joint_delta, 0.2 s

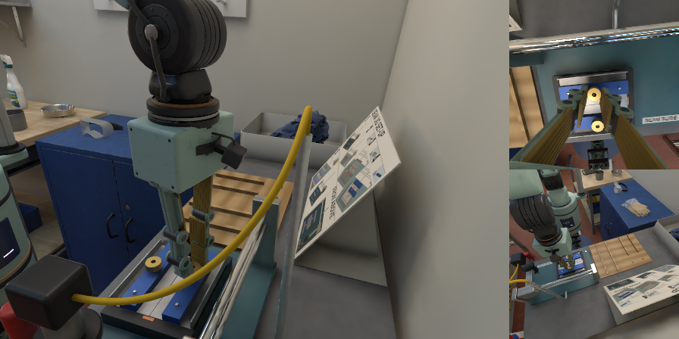R joints 3 31 113 0 36 -169, 713 -39 89, 0 0 -100, -24 -97 0, 25. Torso joints 155. Camera 899 -373 439, -23 87 -44, 96 28 5

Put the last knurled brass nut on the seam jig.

R500504502500494500475
